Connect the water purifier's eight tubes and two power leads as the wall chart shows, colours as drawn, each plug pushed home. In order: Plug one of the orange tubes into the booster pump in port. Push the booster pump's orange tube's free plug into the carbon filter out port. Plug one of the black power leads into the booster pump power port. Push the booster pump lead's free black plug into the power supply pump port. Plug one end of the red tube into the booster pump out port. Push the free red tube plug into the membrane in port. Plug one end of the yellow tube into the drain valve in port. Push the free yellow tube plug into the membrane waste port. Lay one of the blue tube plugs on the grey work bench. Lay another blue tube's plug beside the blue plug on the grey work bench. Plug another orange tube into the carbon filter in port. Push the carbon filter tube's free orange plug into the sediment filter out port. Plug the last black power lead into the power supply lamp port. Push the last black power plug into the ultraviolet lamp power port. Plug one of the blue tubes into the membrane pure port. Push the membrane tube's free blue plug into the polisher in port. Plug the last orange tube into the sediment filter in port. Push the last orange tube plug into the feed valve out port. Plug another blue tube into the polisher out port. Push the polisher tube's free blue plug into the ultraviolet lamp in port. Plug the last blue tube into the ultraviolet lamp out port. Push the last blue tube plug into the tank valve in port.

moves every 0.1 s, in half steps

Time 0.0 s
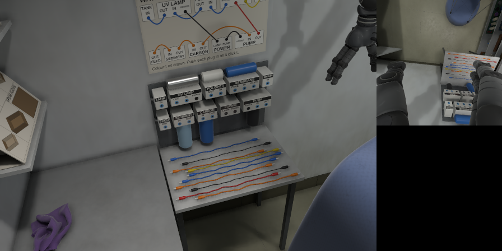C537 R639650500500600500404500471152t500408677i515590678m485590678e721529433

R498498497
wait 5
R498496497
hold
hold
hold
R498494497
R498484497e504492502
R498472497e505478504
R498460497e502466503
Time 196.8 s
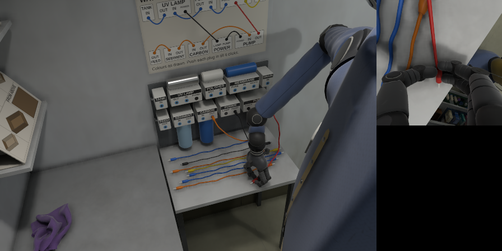C537 R558795508503600496558495419003t500485656i515505659m485514659e631631530

R494456501502504499500
R484430512503512501500t500512495i500489494m500489495
R475410520507518503500t500513494i500488493m500487494
R468394527509526504500
R463388532512532504500t500513493
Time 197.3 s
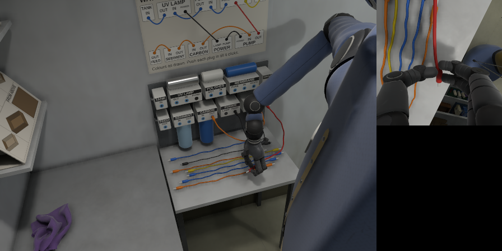C537 R553776513501600500546500411003t500486657i515507661m485515660e635620532

R467388537510536505500i500486491
R473388543508542505500
R480388550505558504500
R484390557500574504500
R491396562498582504500
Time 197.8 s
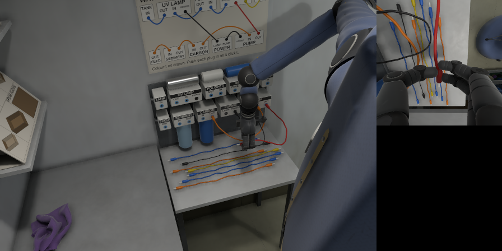C537 R546746526498600507498507400002t500486657i515506661m485515660e640604533

R497400568498584504500
R502404572499586506500
R509408572499584506500
R520410577499582506500
R530414583498576504500
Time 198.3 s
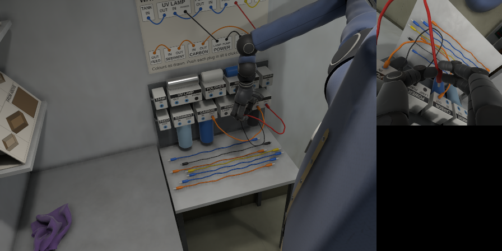C537 R548721546498600507427503432002t500486657i515506661m485515660e647588531

R540428579499566503500
R545442573499558503500
R535462568499542503500e520482490
R520476566501526502500
R504492552500512500500
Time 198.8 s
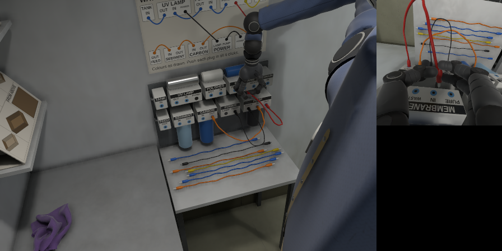C537 R557707567498600507404500473002t500486657i515506661m485515660e653580528

R496502535t500512494i500488492m500487494
R496502519502500499500t500510495i500489493m500488495
Rt500509496i500490494m500489496
hold
Rm500489495
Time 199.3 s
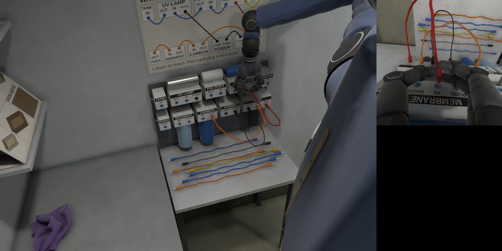C537 R557708572499600507403500475003t500485658i515506662m485515661e651582529

Rt500511495i500489493
hold
Rt500510495
Rt500511494m500488494
Rt500510495m500489495
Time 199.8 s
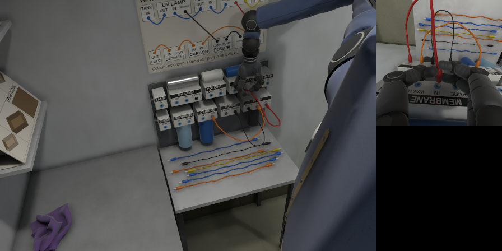C537 R557708572499600507403501475002t500485658i515506662m485515661e651583529

hold
hold
R500498500500504500500t500511494m500488494
R498498501497508499500
R499500503496510500500t500510494m500489494
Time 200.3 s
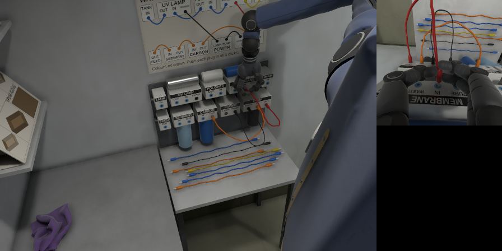C537 R556708573499600506403501477002t500485658i515506662m485515661e651583529

R501500502496508500500
R501498502497504499500t500511494m500488494
R500498500
R498500501t500510495m500489495
R499500503
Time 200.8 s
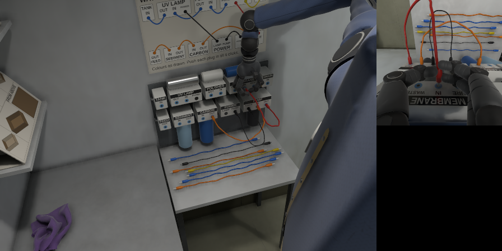C537 R556709574499600504402500481002t500485658i515506662m485515661e649585530

R499498506
R500496504t500511494
R500494507i500489493m500489495
R498496508m500489494
R496496512t500512493i500488492m500488493
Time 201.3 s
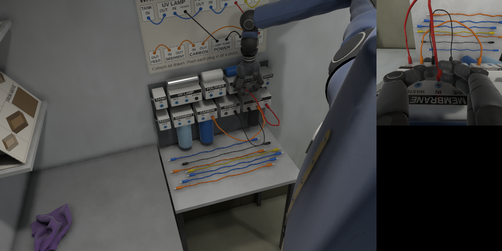C537 R556709574500600504402500481002t500485658i515506662m485514661e649586530

R496496517t500513493
R501498497i500487492m500487493
hold
Rt500514492i500486491
Rm500487493
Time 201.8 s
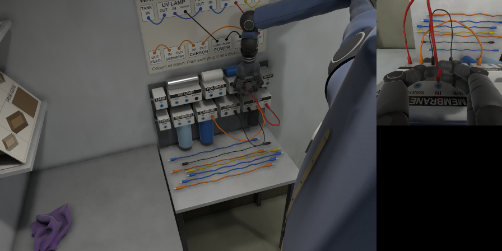C537 R556710574500600504402500481001t500485658i515506662m485513660e649586530

hold
hold
hold
hold
R500496496
R502496492
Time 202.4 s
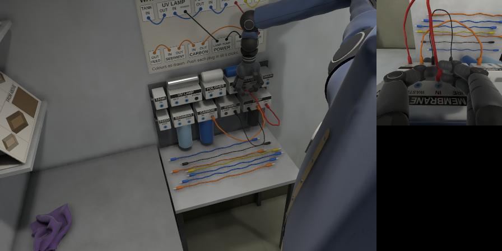C537 R556709574499600504402500481001t500486658i515506662m485513661e649585530

hold
R503494493t500512493i500488492m500489494
Rt500511495i500489493m500490495
hold
Rt500511494
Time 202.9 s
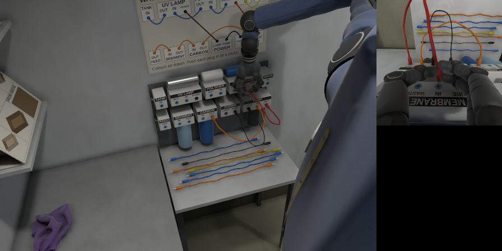C537 R556709574499600504402500481001t500486658i515506662m485513661e650585530

hold
R501494497503500501500
R502492499507498503500
R502492499511496503500
R503492498512496504500i500488492m500489494
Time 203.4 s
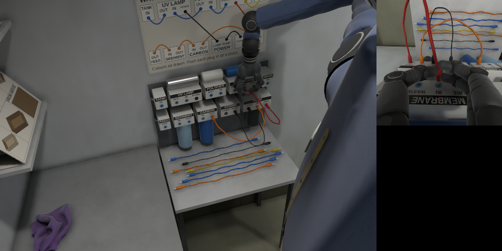C537 R556709574498600508402500480001t500486658i515506663m485513661e651582529

R501492497509498504500
R500494500t500512493i500487491m500488493
R498498501m500489494
R498502504t500511494i500488492
R499502503
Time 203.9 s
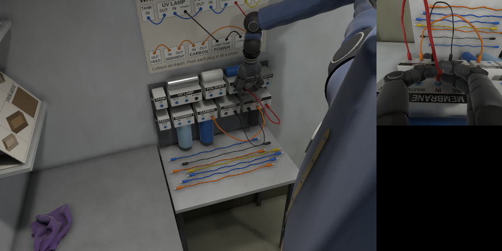C537 R556709575497599512402499479001t500486658i515506663m485513661e652581528

R501498502
R500498504t500513493i500486491m500488494
R500498504t500512493
R500496504t500513493
R499498506t500514492i500485490m500486493
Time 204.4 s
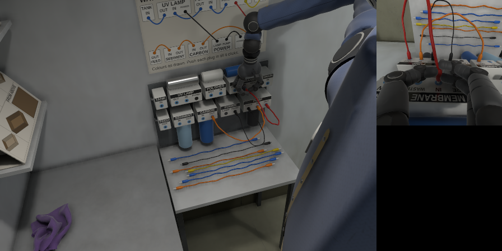C537 R556709576496599513402499479001t500486658i515506663m485513661e652582528

R498498508t500515491i500485489m500486492
R497496511
R497496511
R497496514
R498496515
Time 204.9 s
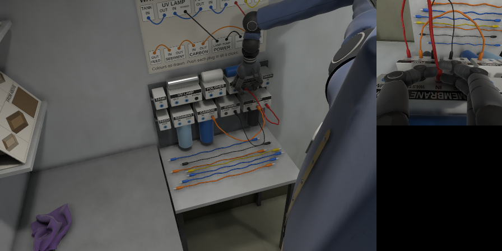C537 R555709578497599513402499479001t500486658i515506663m485513661e651583529

R498496515
R501496497
hold
hold
hold
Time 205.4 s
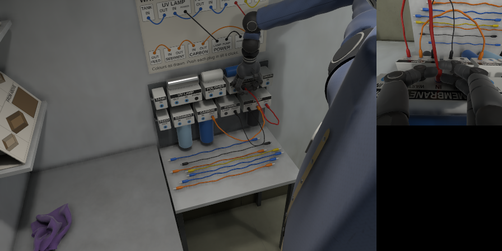C537 R555710578497599513402499479001t500486658i515506663m485513661e651583529

hold
hold
R501496497500500500500
hold
hold
hold
R501496497500500500500
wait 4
Rt500513492i500488491m500488493
Rt500505496i500498494m500496496
Rt500496500i500509497m500503499
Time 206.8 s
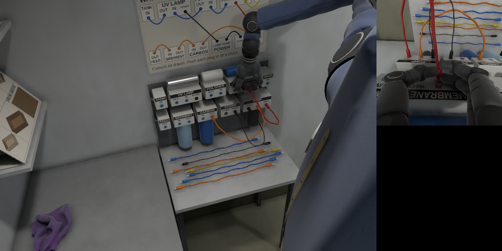C537 R555710578496599513402499479002t500486658i515507663m485513661e651582529

Rt500494501i500509497m500506500
Rt500493502i500510497
Rt500495501i500507499m500504500
Rt500498500i500503500
hold
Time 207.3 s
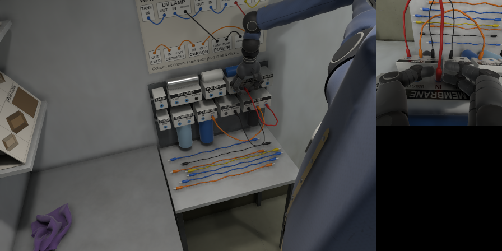C537 R555709578496599513402499479018t500479659i515520660m485519660e651582529

R502484492t500501500
R499464484
R474464474
R437488464
R405512458
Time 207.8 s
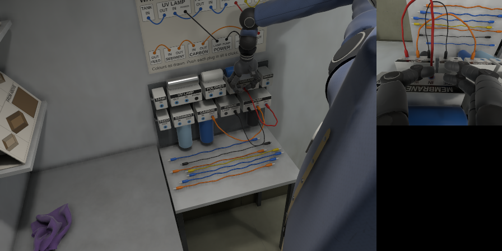C537 R549704573496599513402499479017t500480659i515519660m485519660e649585530

R387524455
R380524455
R381522452
R392522452
R406520455
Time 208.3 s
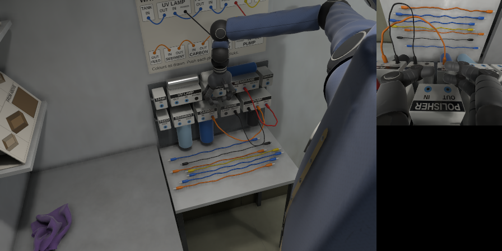C537 R518712562496599512402499479017t500480659i515519660m485520660e626611536

R417520457500498500500e418550509
R418534445499492498500e417540507
R417548427498482497500e415542503
R437558417497464495500e433528502
R462562416494446494500e448502504
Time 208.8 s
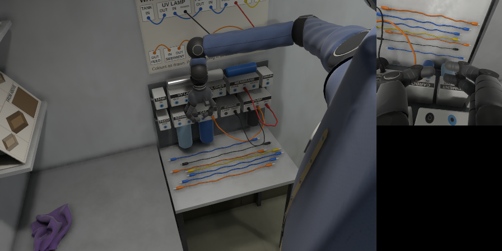C537 R496724545498599510407501464017t500480659i515519660m485520660e604622538

R479562421491436494500e457486506
R484560432490434495500e458486505
R480562449488434496500e458504500
R477568463489434497500e455522495
R472572475489434497500
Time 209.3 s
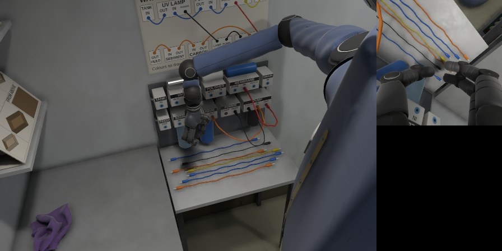C537 R489742529500600500446500416017t500480659i515519660m485520660e590622538

R469572488488436500500
R467576500488436503500
R466576509489436502500
R462578512490440504500
R462578512492448505500
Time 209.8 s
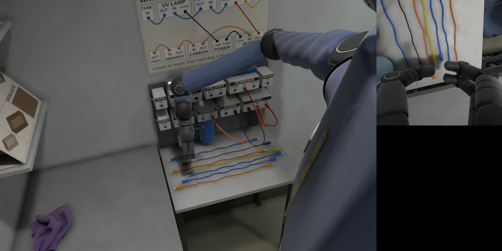C537 R479765530503599489503489401017t500480659i515519660m485520660e574633534

R470574509493462504500
R478568507498476504500
R488552500
R498536497501498502500
R501518494
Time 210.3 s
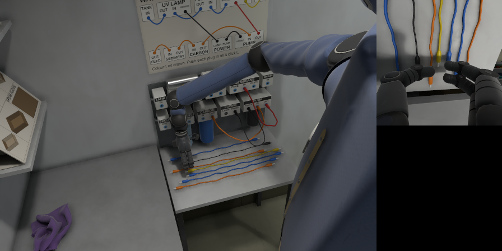C537 R474782531504599486523485404017t500480659i515519660m485520660e563641529

R501504497
hold
hold
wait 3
R506502499
R518512498
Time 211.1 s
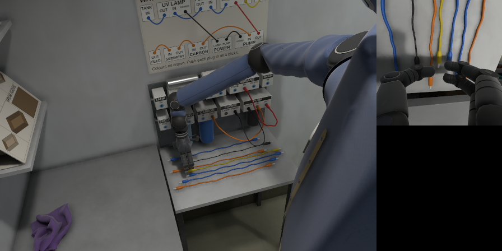C537 R474783531504599486523486404017t500480659i515519660m485520660e563642529

R526522500501500502500
R526528500
R521528496
R508522495
R504512495
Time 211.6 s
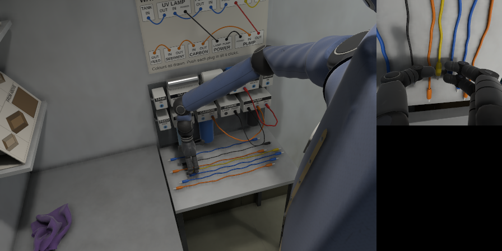C537 R479791531503599486523486404017t500480659i515519660m485520660e566645528

R502504496
R503502498
hold
R501500497t500505500i500495500m500495500
hold
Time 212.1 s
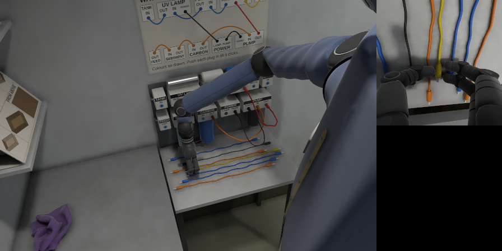C537 R479792531503599486523486404016t500480659i515519660m485519660e566646528

Ri500495500
Rt500503500i500495500m500495500
Rt500503500i500495500m500495500
Rt500503500i500495500m500495500
Rt500500499i500499499m500499499
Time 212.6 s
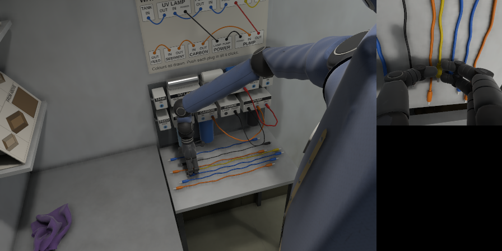C537 R479792531503599486523486404005t500485659i515512661m485513661e566646528

Rt500503498i500497498m500497498
R502500499t500504497i500496498m500496498
Rt500504498
hold
R501500497
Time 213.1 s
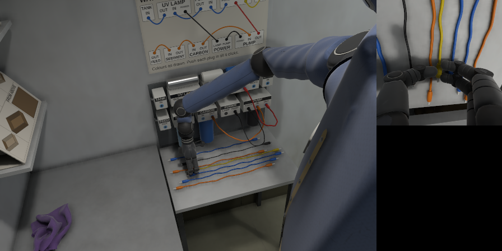C537 R479792531503599486523486404005t500485659i515512661m485513661e566646528

hold
hold
hold
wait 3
R501480497
R495462496
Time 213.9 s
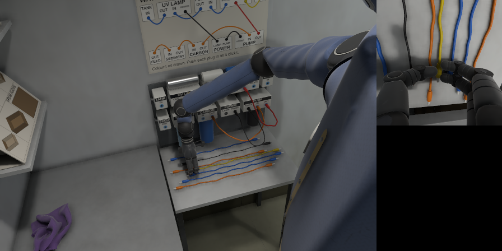C537 R479791531503599486523486404005t500485659i515512661m485513661e567646528

R476446491503502501500
R456438483504500500500
R439432477506500501500
R428436472507500500500
R420452465508500502500
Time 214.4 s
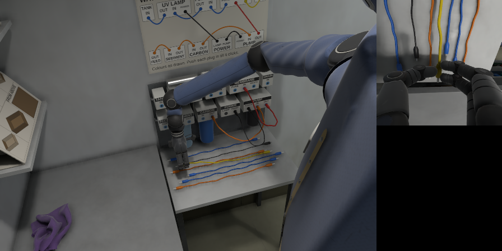C537 R466776527502600491523491403005t500484659i515512661m485513661e561640529

R413472462508500502500
R410490462508500502500
R408500463510500501500
R414508464510500501500
R423512468
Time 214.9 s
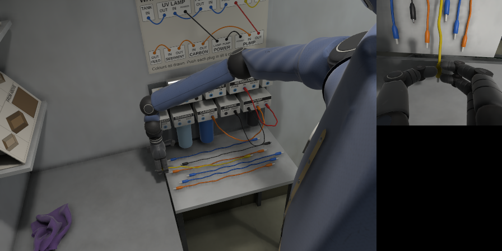C537 R442774518501600498523498403005t500484659i515512661m485513661e541643521

R443522477504500502500
R464532487
R484534493503500501500
R495528496e477512482
R500514500
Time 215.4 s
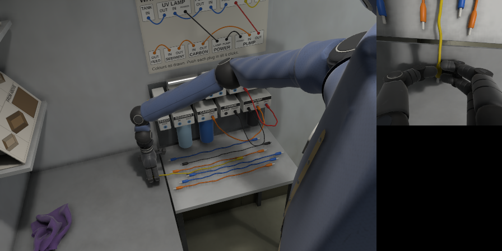C537 R432783515501600500523500403005t500484659i515512661m485513661e530648514

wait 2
Rt500503499i500498499m500497499
Rt500501500i500499500m500499500
Rt500499500i500501500m500501500
Rt500498500i500502500m500502500
R502498496t500496500i500504500m500504500
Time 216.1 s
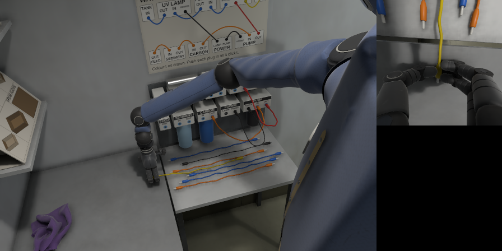C537 R432783515500600500523500403006t500484659i515512661m485513660e529648514

Rt500495500i500505500m500505500
Ri500506500m500505500
hold
hold
hold
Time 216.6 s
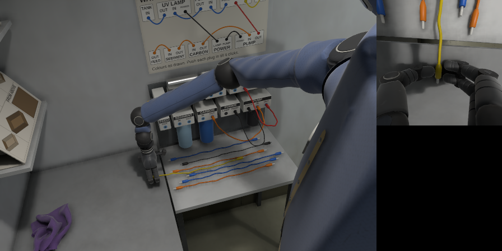C537 R432783515500600500523500403018t500479659i515519661m485519661e530648514

R501494497t500500499i500500499
R499476498
R496456498
R489446497497500499500
R481446496493500500500
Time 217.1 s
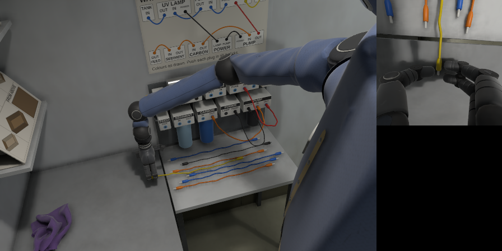C537 R430774515500600499523499403017t500479658i515519660m485519661e530644516

R481454496492500498500
R485468495493498497500
R492480495
hold
hold
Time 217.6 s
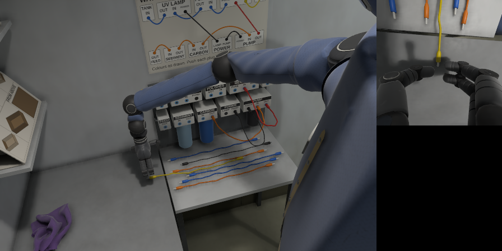C537 R428769514501600495524495403017t500479658i515519660m485519661e527641515

hold
R501496497
hold
hold
hold
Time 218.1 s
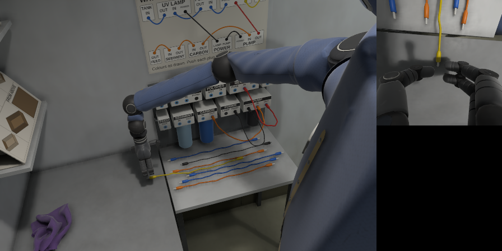C537 R427769514501600495524495403017t500479658i515519660m485519661e527641515

R506508499
R517530501500502500500
R524546501
R527552502500502500500
R523546500
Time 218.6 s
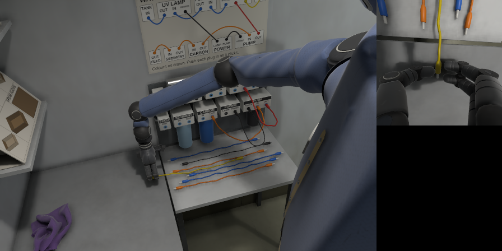C537 R433780515502600494522494403017t500479658i515519660m485519661e529646514

R511534498
R505522497
R502512496
R501504497
R501502497t500500501
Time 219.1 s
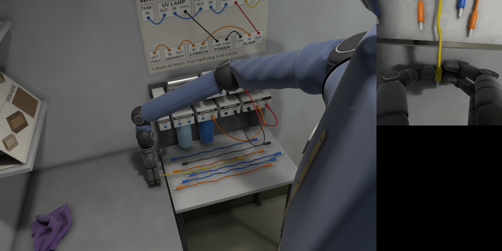C537 R433785515501600495522494403017t500480657i515519660m485519661e529649513

R502502496t500504501i500495500m500494499
hold
R502502496m500495500
Rt500498501i500495500m500501500
Ri500495500m500501500
